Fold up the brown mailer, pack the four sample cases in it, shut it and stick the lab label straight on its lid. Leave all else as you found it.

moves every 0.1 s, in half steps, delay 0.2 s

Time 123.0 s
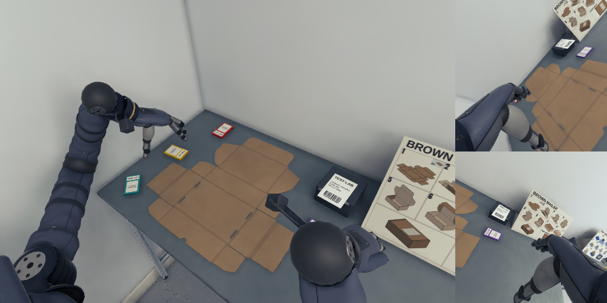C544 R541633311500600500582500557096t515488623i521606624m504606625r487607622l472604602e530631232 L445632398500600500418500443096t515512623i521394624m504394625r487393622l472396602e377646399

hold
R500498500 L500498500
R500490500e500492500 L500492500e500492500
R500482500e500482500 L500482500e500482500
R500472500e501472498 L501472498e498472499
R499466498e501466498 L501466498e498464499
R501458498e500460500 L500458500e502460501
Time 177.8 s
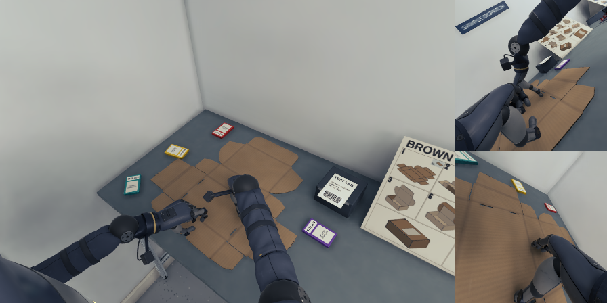C544 R491698397500600502479498598096t516490622i521606624m504609625r487607622l472604602e515642295 L465686370544586524424550459013t517473606i517433608m507456574r490460566l478461559e360659306

hold
hold
Rm501489502
Rm501488502 L503502503
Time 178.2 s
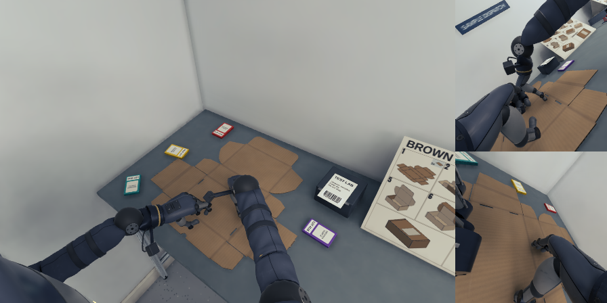C544 R491698397500600503479497598096t516490622i521606624m504608625r487607622l472604602e515642295 L466685372544586524424550459013t517473606i517433608m507456574r490460566l478461559e361659307

L501502502
hold
Rm501487502
hold
hold
Rm500486502
hold
hold
hold
Rm501485502
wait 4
Rm500485502
hold
hold
Rt502502501 L501502502
hold
hold
L501502502
Rm501486502
hold
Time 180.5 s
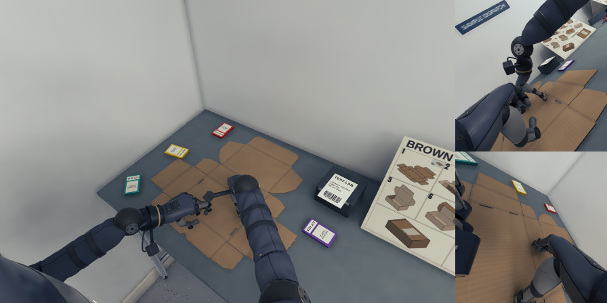C544 R491698397500600503479497598096t516489622i521606624m504606625r487607622l472604602e515642295 L466685372544586524424550459013t517473606i517433608m507456574r490460566l478461559e361659307

hold
hold
hold
Rm501487502
hold
hold
hold
hold
Rm500487503
hold
hold
Rm501488502
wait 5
Rm500489501
hold
L500504500499500502500
L489514489493500513500
R505528489 L478526475488500524500
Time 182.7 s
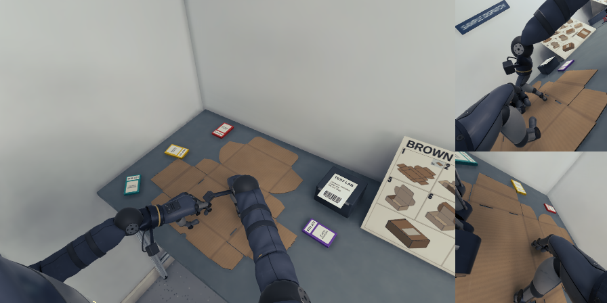C544 R491698397500600503479497598096t516489622i521606624m504606625r487607622l472604602e515642295 L466685372544587524424550459013t517473606i517433608m507456574r490460566l478461559e361659307

L473534470484500529500e512504472
R505530489m501490502 L475536469484500529500e514506477
L475538471484500529500e512504487
R503532490 L477542471484500529500e508502494
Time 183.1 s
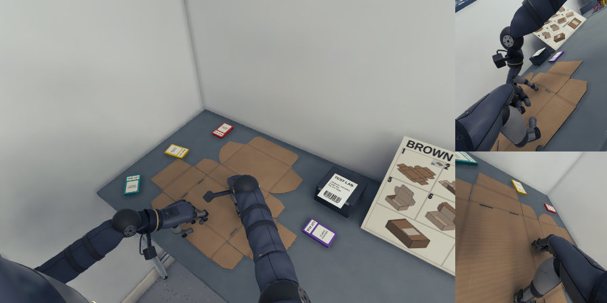C544 R491698397500600503479497598096t516490622i521606624m504606625r487607622l472604602e515642295 L460692365527595515416531455013t517473606i517433608m507456574r490460566l478461559e363660302

R503534490 L486548484489500520500
L499552498495500509500
L508538510497500503500
R503536488 L512520516
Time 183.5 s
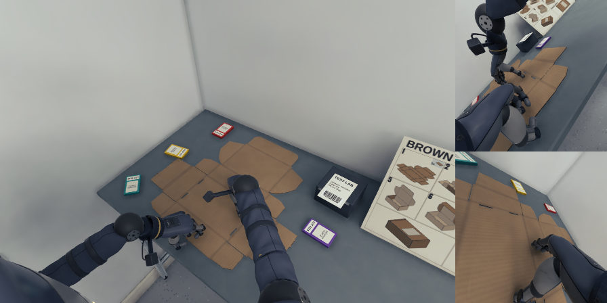C544 R491698397500600503479497598096t516489622i521606624m504606625r487607622l472604602e515642296 L456701361513599507413515453013t517473606i517433608m507456574r490460566l478461559e364660301

R503538490 L510514515
Rm500491502 L510516515t500501502
L510514515500500500500
R505540489 L514514518t500501502
